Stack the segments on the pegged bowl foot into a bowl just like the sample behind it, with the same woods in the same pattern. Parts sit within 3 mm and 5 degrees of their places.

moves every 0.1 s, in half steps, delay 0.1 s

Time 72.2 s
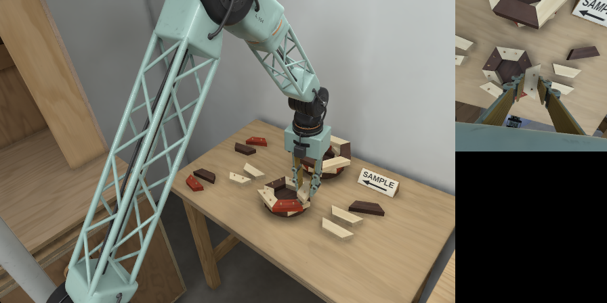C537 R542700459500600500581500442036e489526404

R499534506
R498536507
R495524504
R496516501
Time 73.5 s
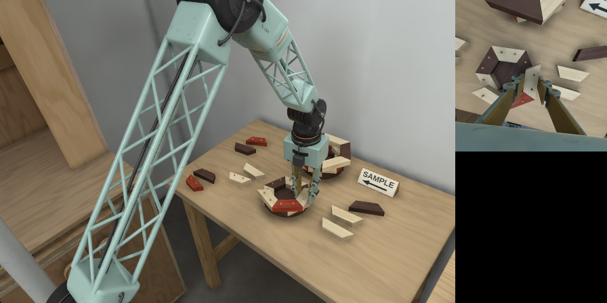C537 R541710460500600500581500442040e492531409

hold
hold
hold
R500484500
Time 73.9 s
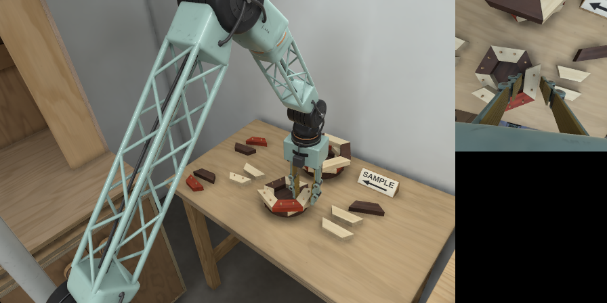C537 R541711460500600500581500442053e492531409

R500454500
R482436512500490500500
R452442537500470500500
R426462558499450498500
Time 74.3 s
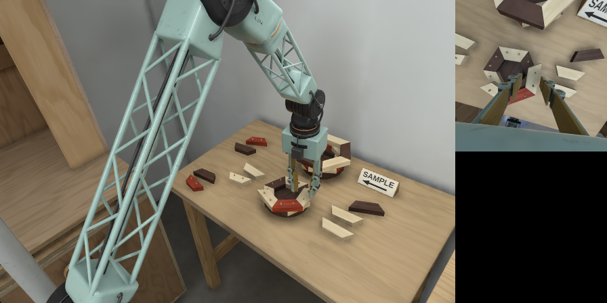C537 R537700464500600501586500449053e486525406

R416476564499438498500
R416484564498434501500
R417492563500432503500
R416496564500432503500
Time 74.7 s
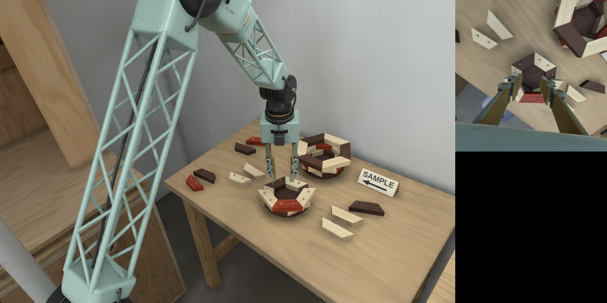C537 R520696477501600500600499494053e474523413

R416498564500432503500
R417508566500434503500
R416524564503434503500
R416542564503432503500
